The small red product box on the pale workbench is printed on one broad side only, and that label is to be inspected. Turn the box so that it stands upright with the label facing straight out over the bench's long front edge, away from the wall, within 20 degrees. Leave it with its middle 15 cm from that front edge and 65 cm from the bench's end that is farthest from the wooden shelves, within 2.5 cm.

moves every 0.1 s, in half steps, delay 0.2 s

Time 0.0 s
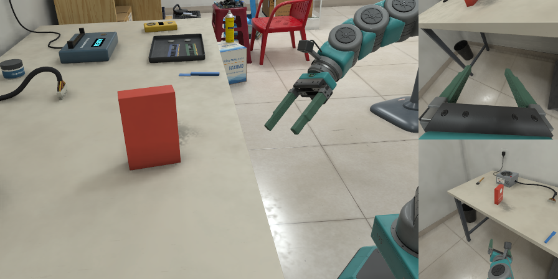C530 R531598435437553443453533582080e635548477

hold
R500496500
R500484500e500484500
R498470501e498468501
R498458501e498458501
R500448500e501454497
R500450500e502454496
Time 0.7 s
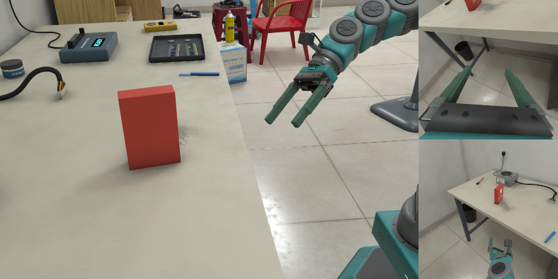C530 R531591435437553443453533582080e635542476

R498458501e500458500
R498460501e498460501
R500460500e500460500
R500458500e500460500
R498462501e500462500
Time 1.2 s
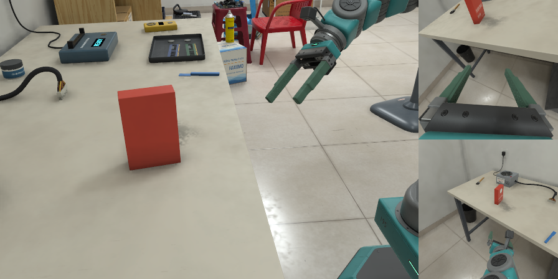C530 R531579434437553443453533582080e635530476

R498464501e500462500
R499468503e499464503
R501482502e499476506
hold
hold
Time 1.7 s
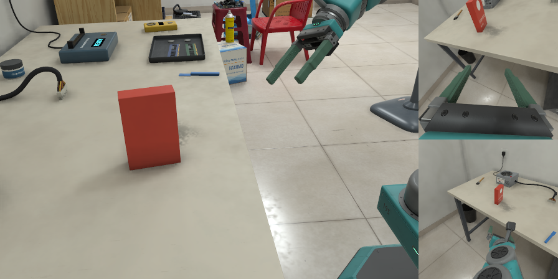C530 R531570435437553443453532582080e635521476

hold
hold
hold
R489490488501502504500
R478480474501506512500
R469474458498506518500
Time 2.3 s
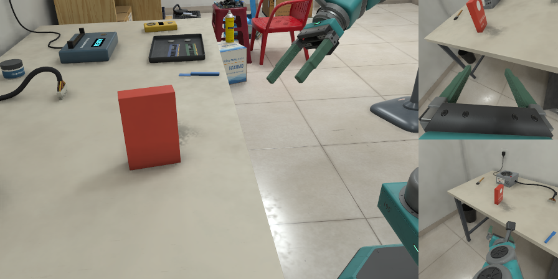C530 R531570434437552443453532582080e635520476

R464470450494506526500
R458468441491506533500
R458470434490504536500
R455472427491504537500
R451474424495506535500
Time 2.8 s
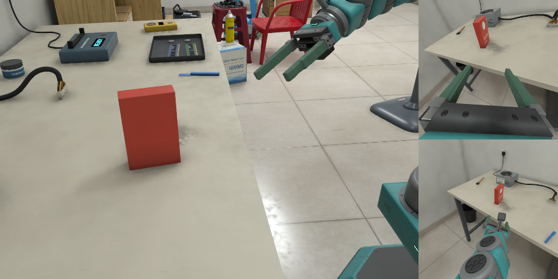C530 R521563421425535444451526583080e630527479

R453482428500510529500
R455486434505514521500
R458492441507518514500
R460500452510520508500e456462424
R464502461511522505500
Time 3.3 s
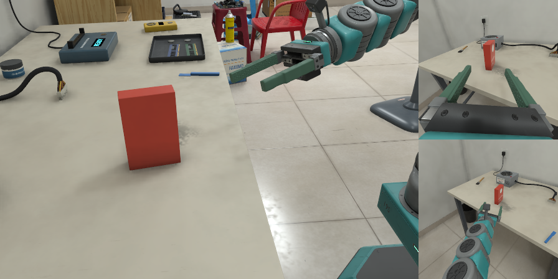C530 R509558401415515450452514587080e610533475

R466500468511524505500
R462500473511524502500
R462498475509522503500
R469498480505516504500e486484418
R476500490503512505500e487494449
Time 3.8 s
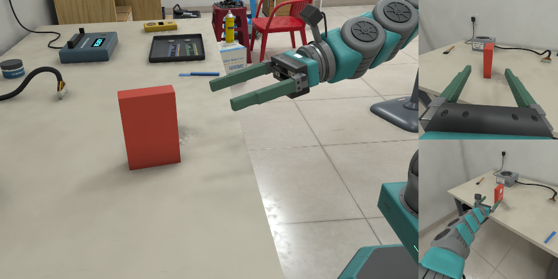C530 R499559393407517467468504595080e604523455

R489498498502506503500
hold
R501496502
hold
R500502500
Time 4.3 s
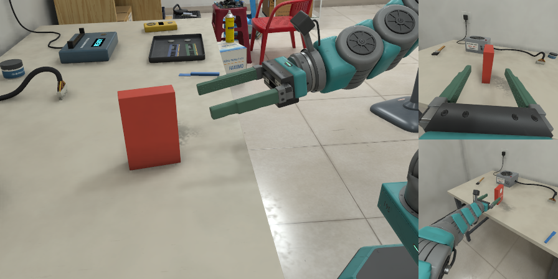C530 R494560389404516476476500597080e602521443

R498512501499500506500
R489516498497500509500
R466512492497502509500
R442512486497502507500
R427510484
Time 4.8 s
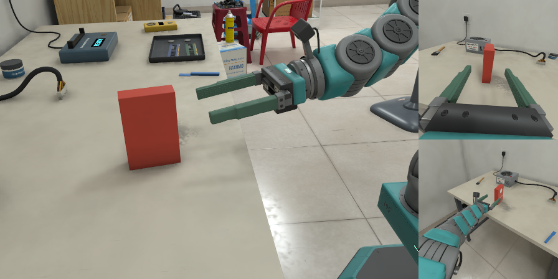C530 R492562389404511476476500597080e594525445

R428504486499500503500e438518477
R438506487e449514474
R450500490499500503486e458512480
R464500493e468510485
R475502495500500500470
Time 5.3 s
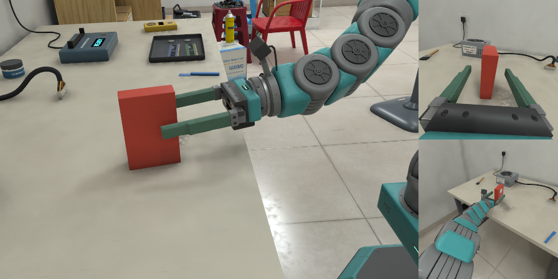C530 R474564384403509476476500597080e578530439

R483498497
R492496498
hold
hold
R501498502500500500477
